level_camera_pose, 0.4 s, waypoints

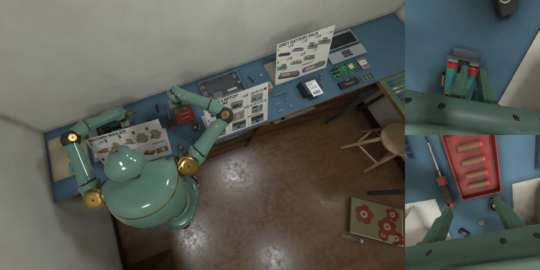R -167 1193 545, 0 100 0, 94 0 34, 73. L -530 1322 495, 0 100 0, 33 0 -94, 17. Base. Camera 1354, -2 95 30, 100 2 0
R458798386500600500594500534073 L368831374500600500533500406017 B500500500

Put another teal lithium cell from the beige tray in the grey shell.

L367832373500600500533500406010
